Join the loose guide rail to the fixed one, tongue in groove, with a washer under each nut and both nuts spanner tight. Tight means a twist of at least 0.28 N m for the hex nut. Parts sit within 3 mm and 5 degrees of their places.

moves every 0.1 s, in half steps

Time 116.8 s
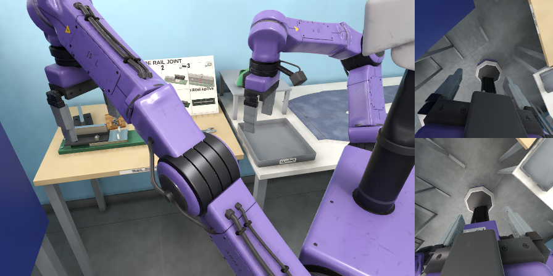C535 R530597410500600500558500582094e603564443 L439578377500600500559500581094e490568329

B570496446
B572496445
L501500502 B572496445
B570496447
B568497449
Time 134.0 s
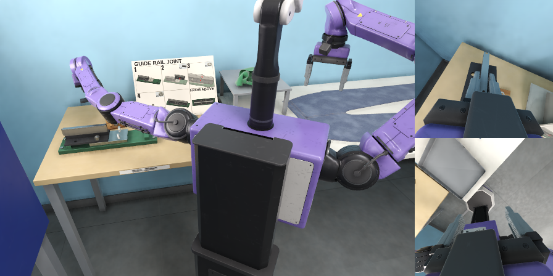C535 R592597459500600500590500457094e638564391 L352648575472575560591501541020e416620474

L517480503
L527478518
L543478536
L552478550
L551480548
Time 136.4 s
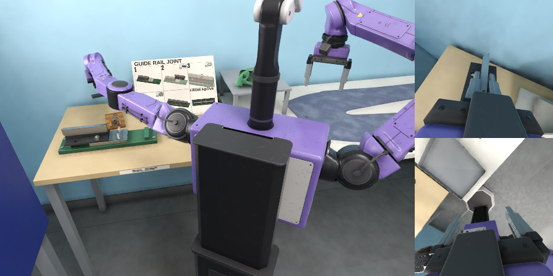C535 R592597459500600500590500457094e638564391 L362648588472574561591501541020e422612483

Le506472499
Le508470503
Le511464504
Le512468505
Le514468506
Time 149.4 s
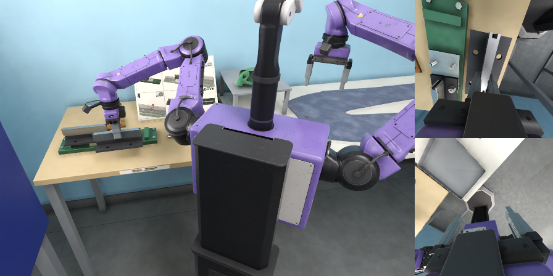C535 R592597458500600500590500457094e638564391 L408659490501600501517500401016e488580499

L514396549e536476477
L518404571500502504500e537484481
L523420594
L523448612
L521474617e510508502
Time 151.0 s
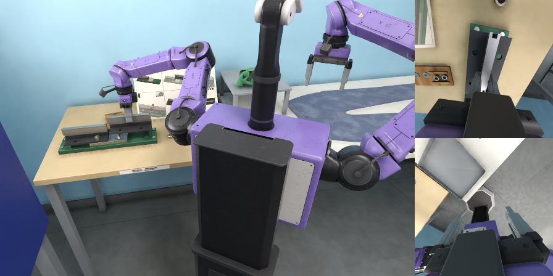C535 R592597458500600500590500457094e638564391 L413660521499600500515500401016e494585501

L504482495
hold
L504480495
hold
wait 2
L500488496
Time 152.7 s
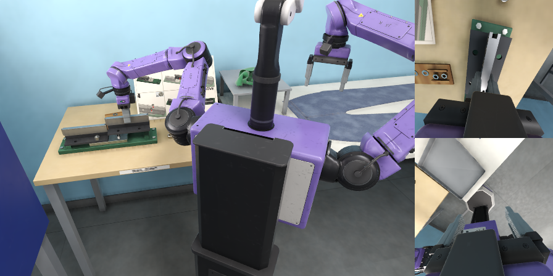C535 R592597458500600500590500457094e638564391 L411661521500600500517500401016e492585502

hold
L499484494
L499484494
hold
hold
hold
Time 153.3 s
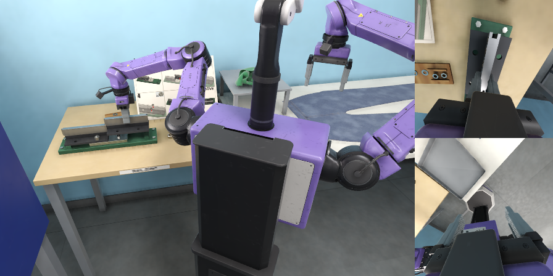C535 R592597458500600500590500457094e638564391 L410661520499600500516501401016e491585502

L504482494
L502484495500502500500
L502486495
L503490496501500497500
L503494496
L505498497501500497500
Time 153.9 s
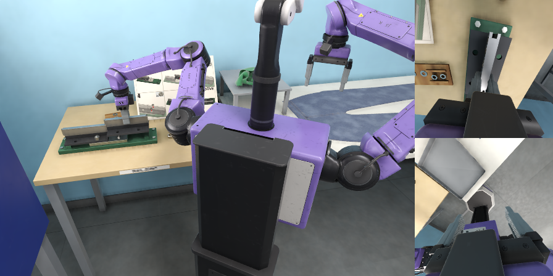C535 R592597458500600500590500457094e638564391 L410663520501600501516500401016e490585502

L505500497
L505502497
L504502495
L504502495
L504502494
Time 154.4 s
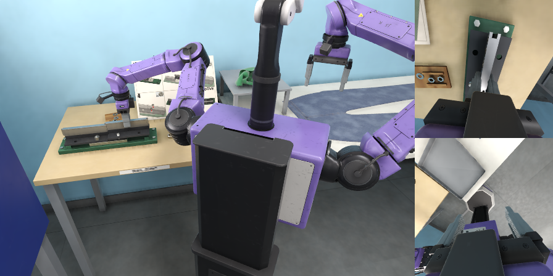C535 R592597458500600500590500457094e638564391 L410667520501600500515500401016e489586503

L502502495501500502500
L502498495
hold
hold
hold
L503500496500500500518
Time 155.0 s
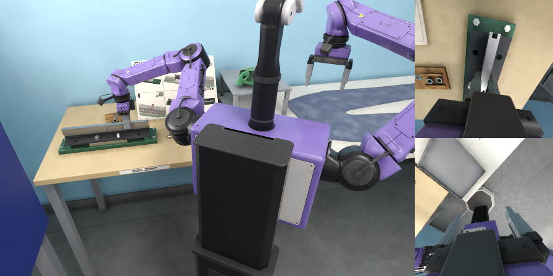C535 R593597458500600500590500457094e638564391 L410669520500600501515501401016e489587504

hold
hold
hold
L500498500
L500470500e508492494
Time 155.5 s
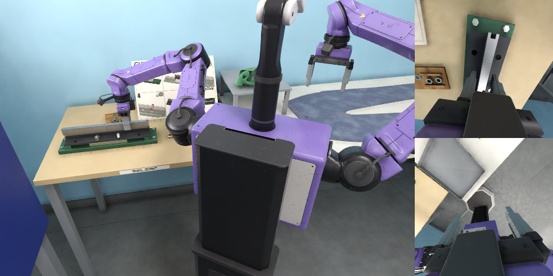C535 R593597458500600500590500457094e638564391 L410669520500600501515501401034e489587504

L497438499500496500500e507478487
L479418497502480499500e488470486
L459420498503460496503e460468487
L435448504504434494500e432480494
L424476518504416491496e419494499
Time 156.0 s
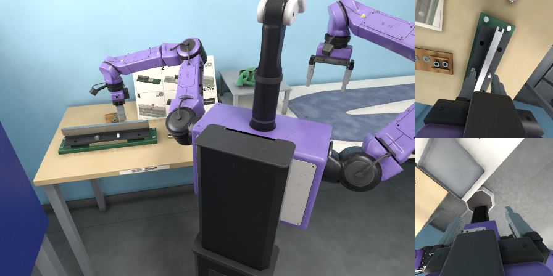C535 R593597458500600500590500457094e638564391 L405655519501600502535502406037e484582501

L435496549505406493500e426506504
L452500578509402495500e442514505
L465498599511402499500e456518507
L469498606513402498500e462524508
L468500608513402498500e460528509
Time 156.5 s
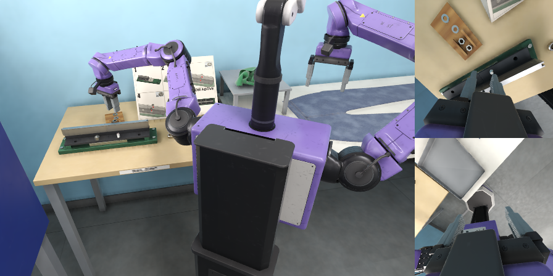C535 R593597458500600500590500457094e638564391 L394654532502600508584503446033e471585502

L467504611513400498500e458536510
L464504615513400498500e454544510
L465506617513400500500e449552510
L467506616513402500500e441558508
L469516608513406500500e435568504
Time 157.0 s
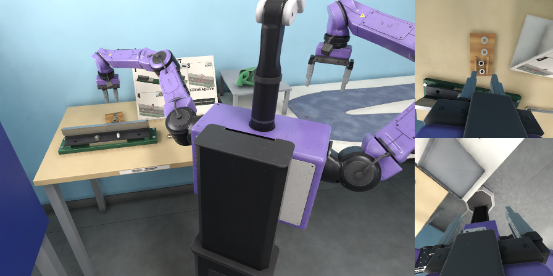C535 R593597458500600500590500457094e638564391 L386655558493599515597503525033e460594504

L476552577511432499500
L484590544509460500500
L491608518
L497600508
L499566503
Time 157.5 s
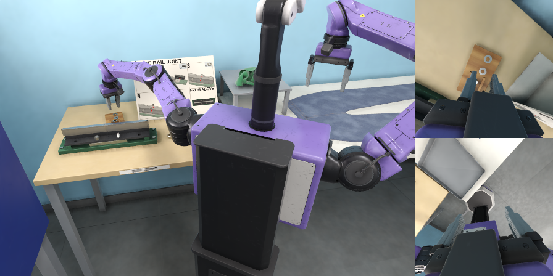C535 R593597458500600500590500457094e638564391 L383671569488598517584501554033e452608505

L500534500
hold
hold
hold
hold
hold
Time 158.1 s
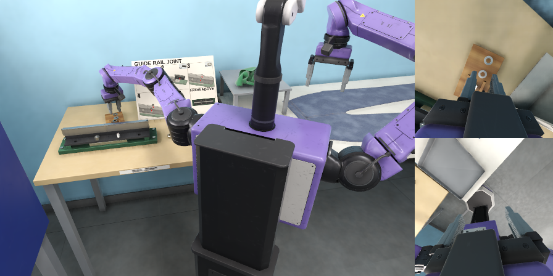C535 R593597458500600500590500457094e638564391 L383676569488598517584501554033e452610506

L499500503
L497502504
L497502504
hold
hold
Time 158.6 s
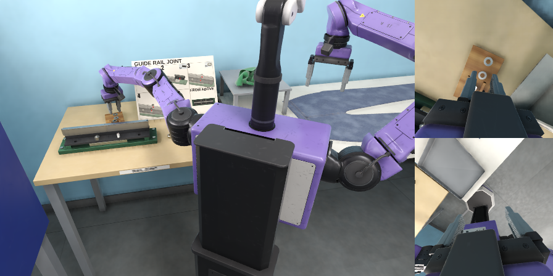C535 R593597458500600500590500457094e638564391 L382676569488598517584501554033e451611505

hold
L496514505
L492528506
L492540506
L496540505
L499532503
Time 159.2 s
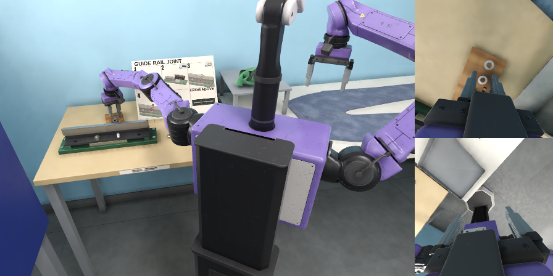C535 R593597458500600500590500457094e638564391 L381681570488598517584501554033e448615504

L503522501
L503510501
hold
hold
L500504500499500498467
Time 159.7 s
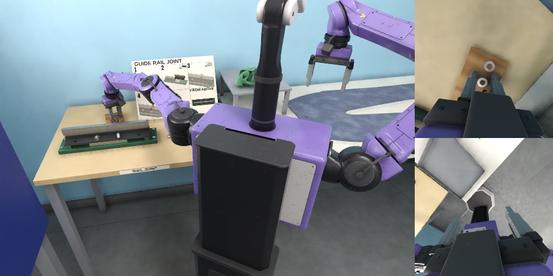C535 R593597458500600500590500457094e638564391 L382684571488598518584501554033e448617504

hold
hold
hold
hold
L498498501
L498492501
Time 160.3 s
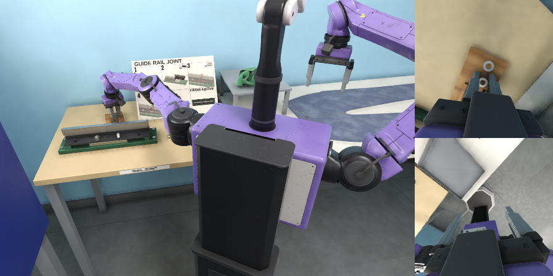C535 R593597458500600500590500457094e638564391 L382684571488598517584500554022e447617504

L498480501
L499470498
L499464498e509488500
L499468498e505492502
L500478500e505496502
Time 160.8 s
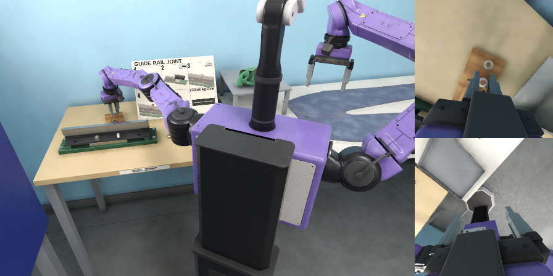C535 R593597458500600500590500457094e638564391 L381678571488598517584501554022e448615504

Le504496500
L500498500
hold
hold
L510480479500506500500
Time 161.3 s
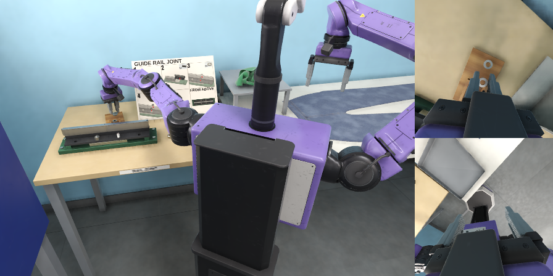C535 R593597458500600500590500457094e638564391 L381677570488598517584501554022e448614504

L519458454500512500500
L532440421500520500500
L541436396498526501500
L547454380498532501500
L549478372498536501500
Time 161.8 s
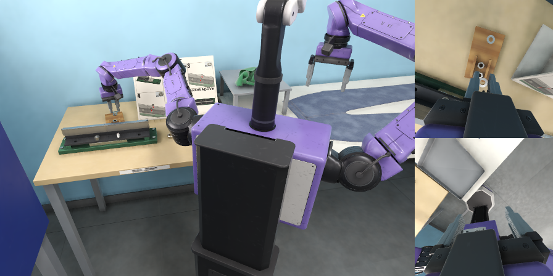C535 R593597458500600500590500457094e637564391 L388667555490598520591501541022e465597507

L549494367497536499500e571440486
L551500371497536499500e562452484
L545508390497530499500e546468488
L534520417497522499500e529484494
L520520452497512499500
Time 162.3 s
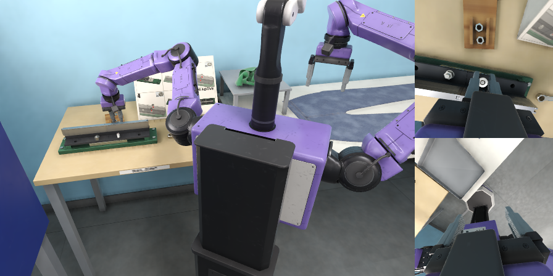C535 R593597458500600500590500457094e637564391 L398668529495598521599501517022e478587504

L510514479497506499500
L502506495
hold
hold
L499502503
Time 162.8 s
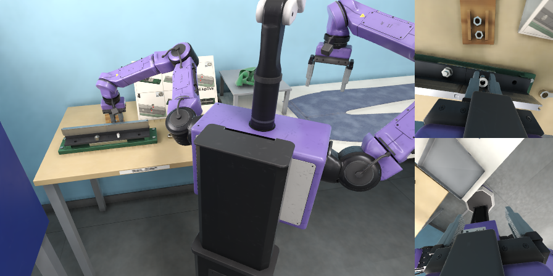C535 R593597458500600500590500457094e638564391 L398669527496598520599501515022e478587504

L498504505
L498508505
L499508503
L501510502
L503512501
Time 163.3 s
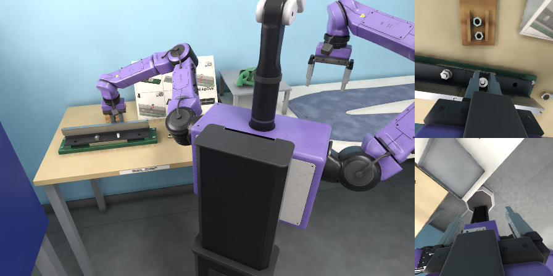C535 R593597458500600500590500457094e638564391 L398671528496598520599501515022e478587505

L503514501
L500516500
L500516500
L500514500
L500508500
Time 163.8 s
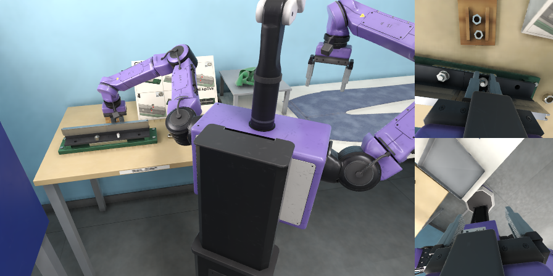C535 R593597458500600500590500457094e638564391 L398674528496598520599501516022e477589505

L500504500
hold
hold
L500500500500500500514
L500500500500500500509
hold
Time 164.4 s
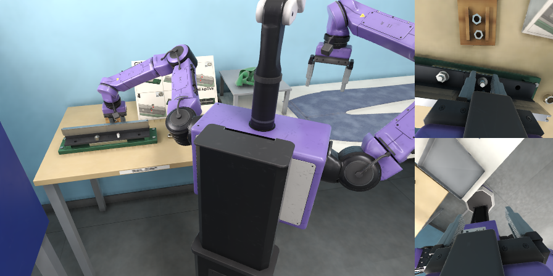C535 R593597458500600500590500457094e638564391 L398674528496598520599501515031e477589505

hold
L497492508503498501500
L490480525505494502500
L479476556508486503500
L466482587512478505505e481520507
